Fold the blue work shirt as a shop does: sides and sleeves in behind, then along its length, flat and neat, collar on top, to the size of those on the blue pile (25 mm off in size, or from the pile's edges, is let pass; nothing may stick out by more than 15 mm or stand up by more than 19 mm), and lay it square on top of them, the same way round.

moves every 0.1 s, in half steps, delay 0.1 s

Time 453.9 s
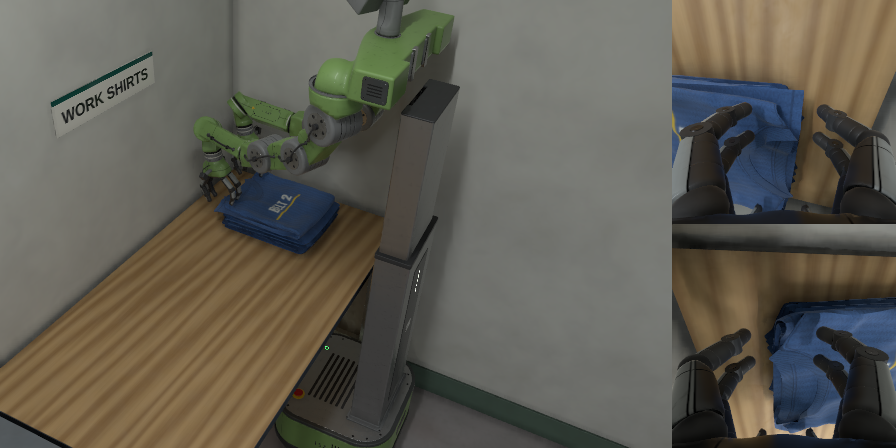C537 R450831753519598492590480462073t519456646i518544647m482544647r482456646e508763725 L430831706519598492410520538072t519544646i518456647m482456647r482544647e472755656

R501498498501500502500 L501496498501500502500
R501496498501500504500 L503494497501500504500
R503492497502500506500 L504494499504500505500
R505492496504500507500 L504494501504500507500
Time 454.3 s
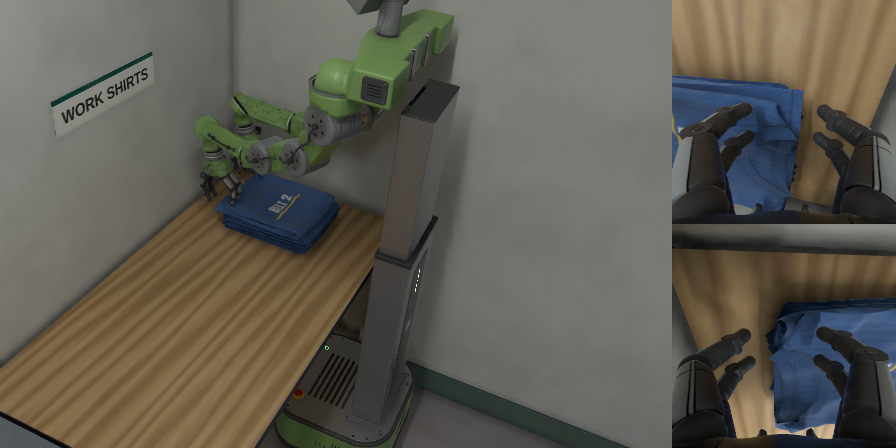C537 R450831753516598493591482462073t519456646i518544647m482544647r482456646e510764724 L430831706516598494409518539072t519544646i518456647m482456647r482544647e474757655

R507492496505500509500 L506492500503500510500
R507494496505500511500 L506492500503500511500
R505494496506500513500 L507496502506500513500
R507496496504500513500 L507496502506498513500
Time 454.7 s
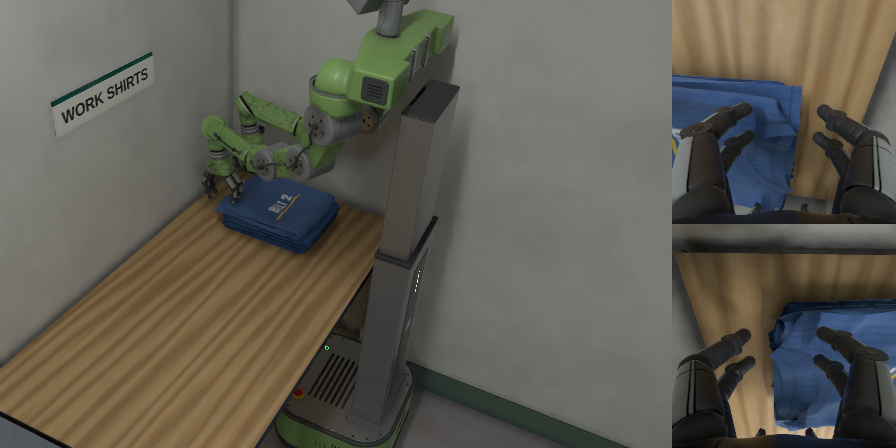C537 R451830753508600497592491461073t519456646i518544647m482544647r482456646e516768721 L431830707508600497408509539072t519544646i518456647m482456647r482544647e479761652

R507498496504500513500 L506498500506498513500
R507500496506500513500 L506500500506500513500
R509506495506500513500 L507504502506500513500
R509510495505500511500 L507510502503500511500
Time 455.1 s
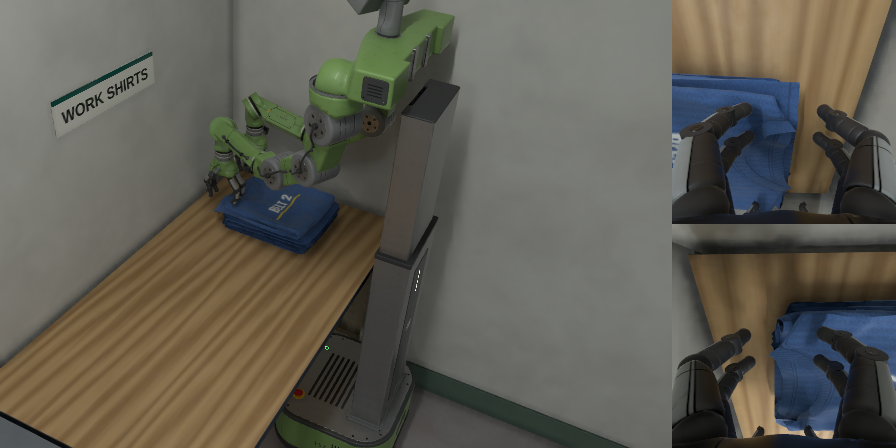C537 R452830752498600500592502461073t519456646i518544647m482544647r482456646e523772718 L432830708498600501408498538072t519544646i518456647m482456647r482544647e484766649

R507514496504500507500 L504516501503500510500
R503516497502500506500 L502516499
R501516498 L501516498
R499512498 L501512498
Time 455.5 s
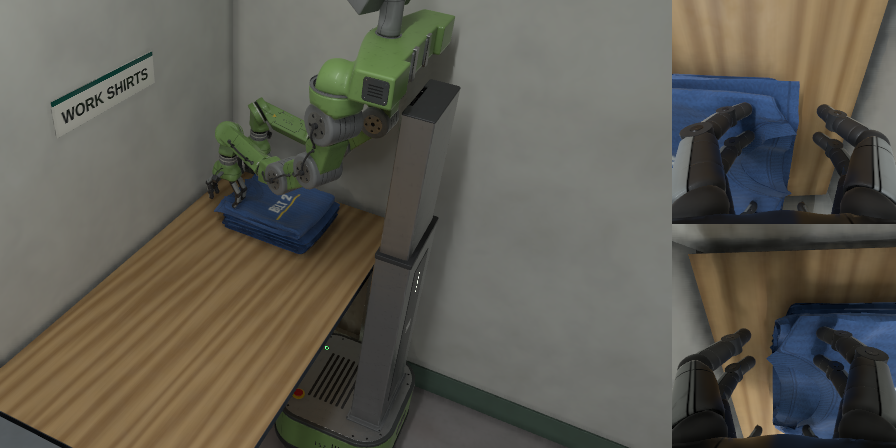C537 R453834752494600502592507461073t519456646i518544647m482544647r482456646e526774717 L432834708494600502408494538072t519544646i518456647m482456647r482544647e486767648

L501506498
R502500499
hold
hold
R501500498 L501502498501500502500
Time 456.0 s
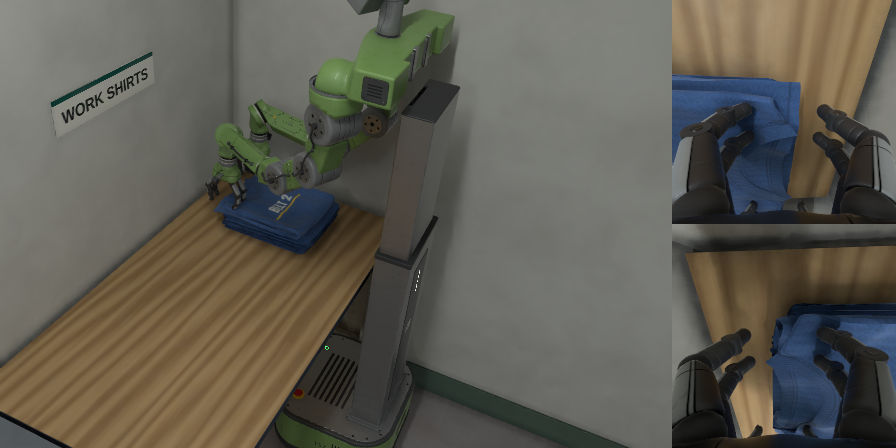C537 R452835752494600502592507461073t519456646i518544647m482544647r482456646e526774717 L432834708494600502408494538072t519544646i518456647m482456647r482544647e486768648

L501504498
R498500499 L500504500
R496500501 L496500501
R496500501 L494500500
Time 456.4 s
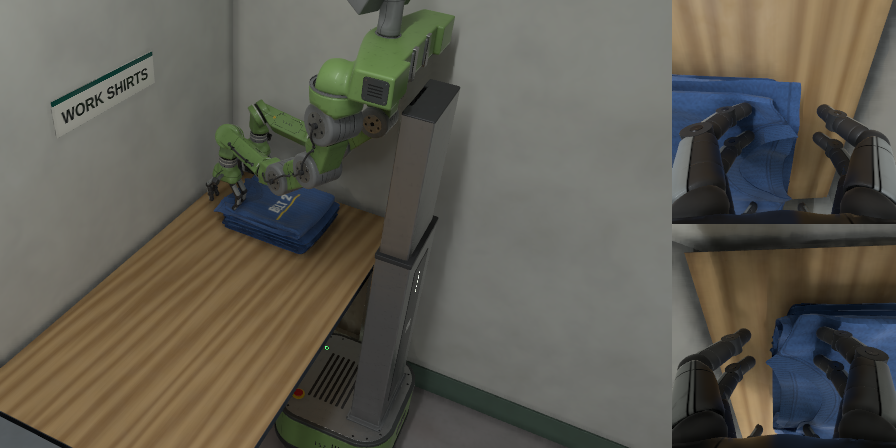C537 R452835752494600502592507461073t519456646i518544647m482544647r482456646e526774717 L432835709494600502408493538072t519544646i518456647m482456647r482544647e486768648

R496498501 L494500500
R494498500 L494500502
R494498500 L494500502
R494498502 L494500500
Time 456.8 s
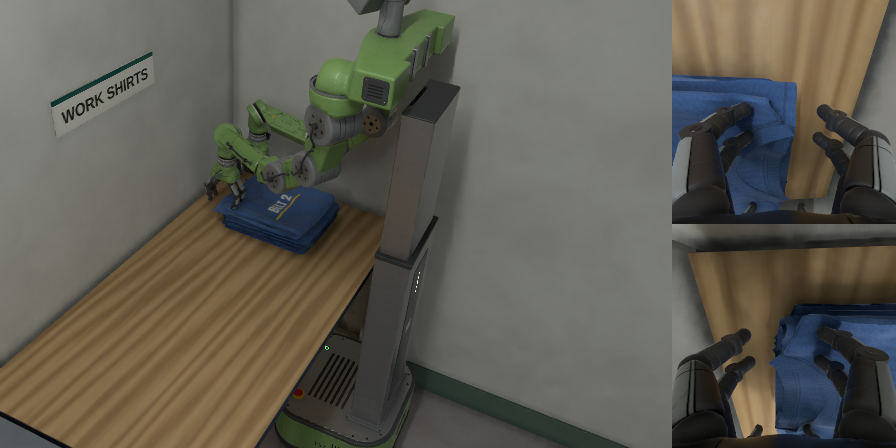C537 R451835753494600502592507461073t519456646i518545647m482544647r482456646e524773718 L431835709494600502408493538073t519544646i518455647m482455646r482544647e485767649

R496500501 L494500500
R498500499
R499498498 L500498500i500502500m500502500
hold
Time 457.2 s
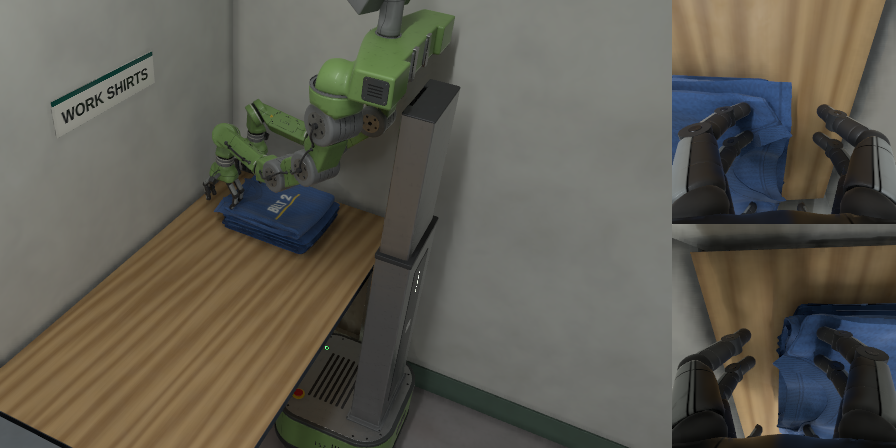C537 R450835753494600502592507461073t519456646i518545647m482544647r482456646e523773718 L430835709494600502408493538074t519544646i518455647m482455646r482544647e484766649

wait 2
R499500498i500499500 L499502498i500503500
R499502498 L499504498
R502504499 L501504498m500502500
R502504499 L501504498
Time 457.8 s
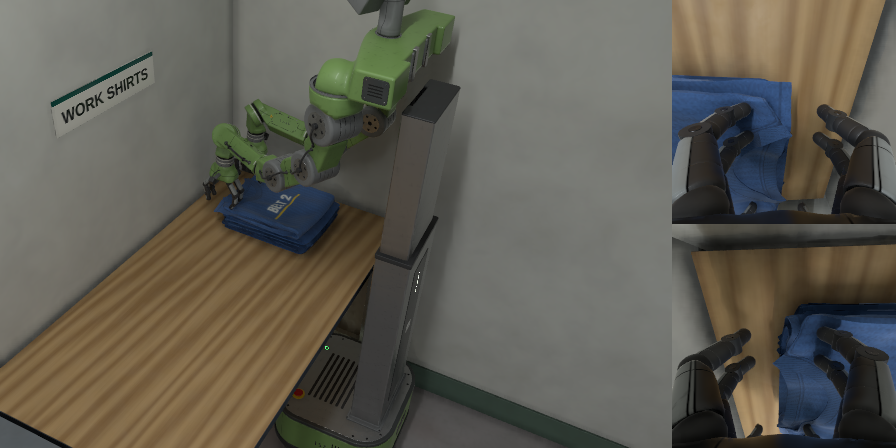C537 R450835753494600502592507461073t519456646i518545647m482544647r482456646e523773718 L430836709494600502408493538073t519544646i518455646m482455646r482544647e484766649

R498502499 L498504499m500503501
R496500499 L496504499
R494502502 L494504502i500503500
R494502502 L494504502
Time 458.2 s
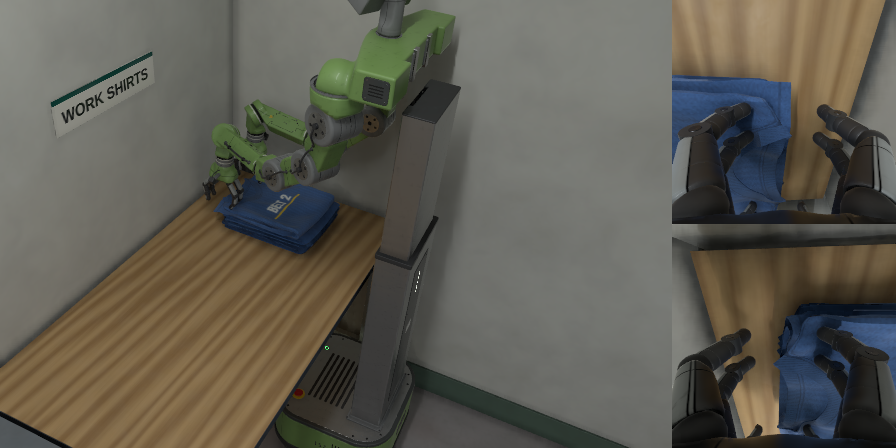C537 R449836753494600502592507461073t519456646i518545647m482545647r482456646e522773719 L429836710494600502408494538073t519544646i518455646m482455647r482544647e483766650

R496500501 L494502500
R496500501i500498500 L494502500i500504501
R494500502m500499500 L496504499m500504500
L496504499
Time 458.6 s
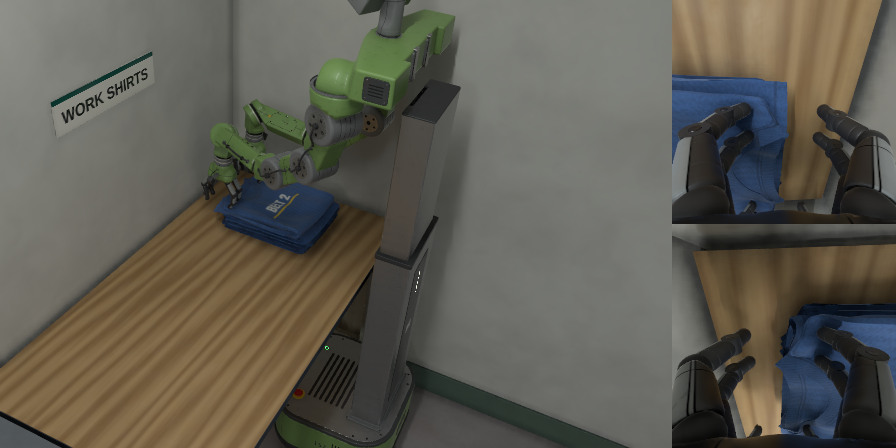C537 R448836754494600502592506461073t519456646i518545647m482545647r482456646e521772719 L428836710494600502408494538073t519544646i518455647m482455647r482544647e482765651

R498500499m500498500 Lm500504499
Li500505500
Li500506500
Ri500498500 Lm500501500
Li500506500
R498500501i500497500m500498500 L498502499m500500501
R496500501m500497500 L494502500i500506500
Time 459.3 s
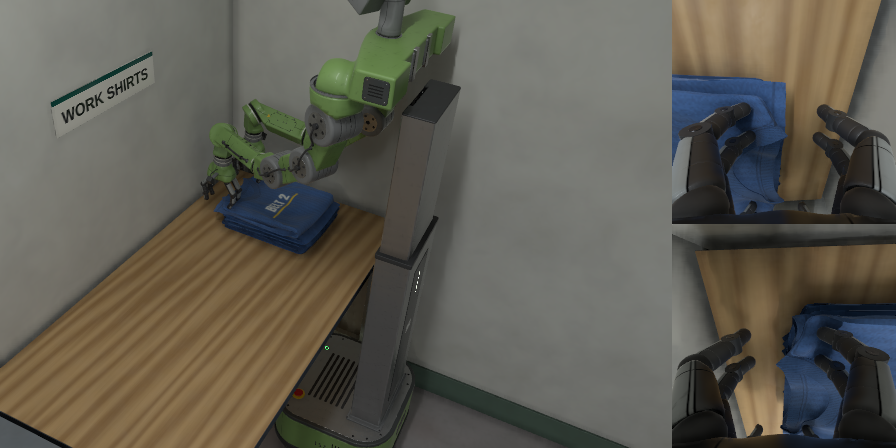C537 R448836754494600502592506461073t519456646i518545646m482545646r482456646e521772719 L428836710494600502408494538073t519544646i518455647m482457646r482544647e482765651

R494500502 L492502500
R494500502 L494502500m500501500
R494500502 L494502500
R494500502 L494502500m500501499
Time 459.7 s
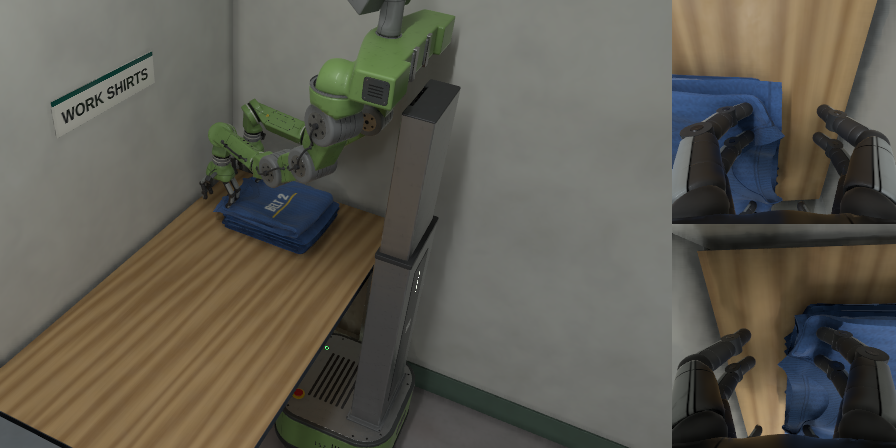C537 R446836754494600502592506461073t519456646i518544646m482544646r482456646e520772720 L426836711494600502408494538071t519544646i518457647m482455647r482544647e481764652

R494500500 L494502500
R494500500 L494502500i500503500
R494500502 L494502500m500502500
R494500502i500499500 L494502500i500502500
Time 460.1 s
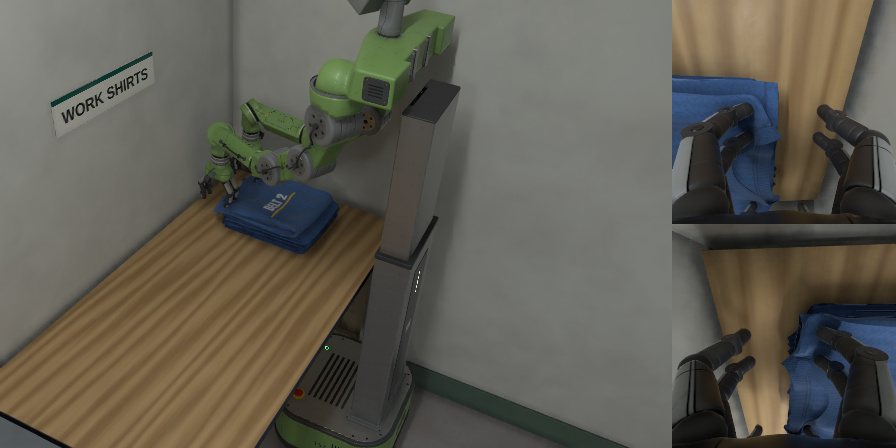C537 R445836755494600502592506461072t519456646i518543646m482544646r482456646e518771720 L425836712494600502408494538071t519544646i518457647m482455646r482544647e480763653

L496502499
hold
R499500498 Li500502500
Rm500498501 Lm500503500
Ri500500501 L499502498i500502500
Li500501500
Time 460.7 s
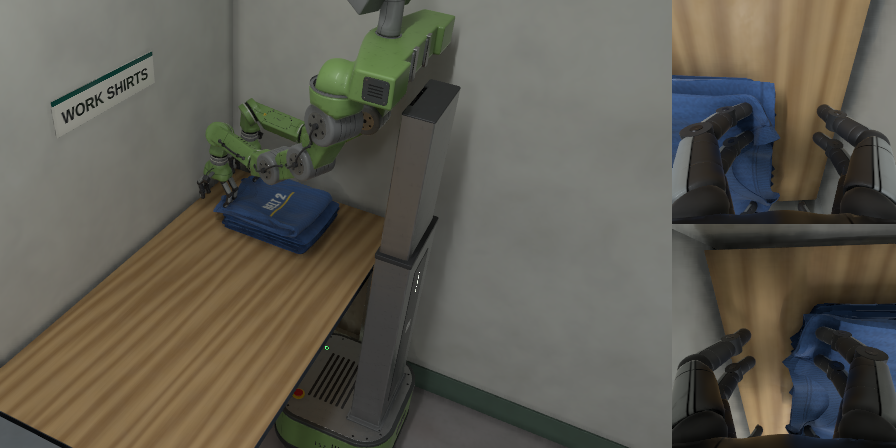C537 R444836755494600502592506461073t519456646i518544647m482545647r482456646e518771721 L424836712494600502408493538072t519544646i518456646m482456646r482544647e479763653

hold
Lm500502501
Ri500500499
Li500502501
R501496498m500497499 L501496498
R501490498 L501490498
R502484499 L499484498
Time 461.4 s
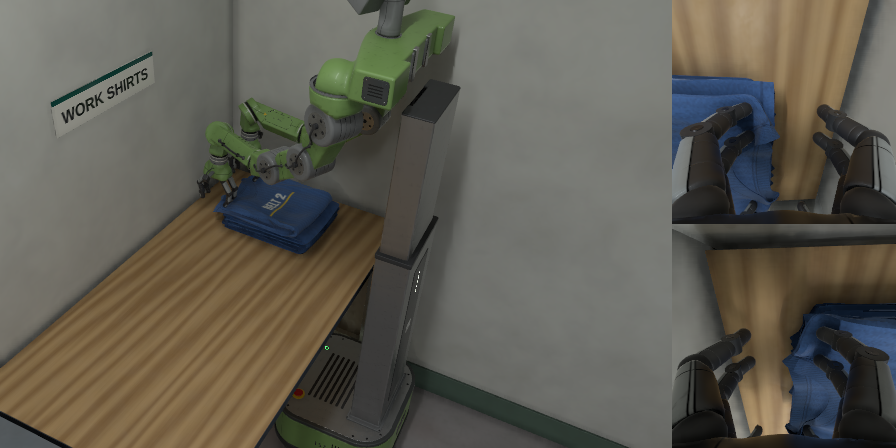C537 R444835755494600502592506461072t519456646i518544646m482543647r482456646e518771721 L424835712494600502408493538072t519544646i518457647m482456647r482544647e479763653

R502478499m500499500 L501478498i500501500
R501472498502500501500m500502500 L503474497i500499499m500499499
R503470497503500503500 L505472496502500501500
R507472494501500504500 L507468494504502505500
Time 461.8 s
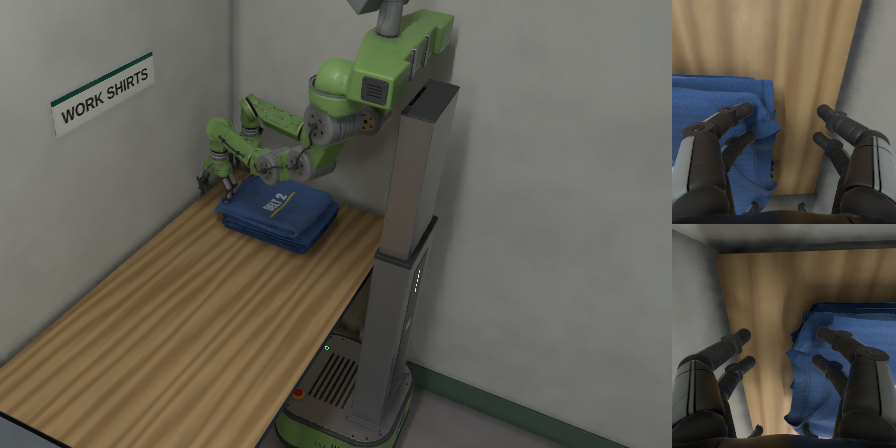C537 R444830755492600503592508461072t519456646i518544646m482543646r482456646e519770720 L424830712493600504408492538071t519544646i518457647m482457646r482544647e480763652

R508470493502500506500 L512470490502502506500i500499500m500499500
R514470492504500505500 L516472489502500506500
R518472490504500505500 L519474486502500506500
R521474485502500506500 L522476483502500506500
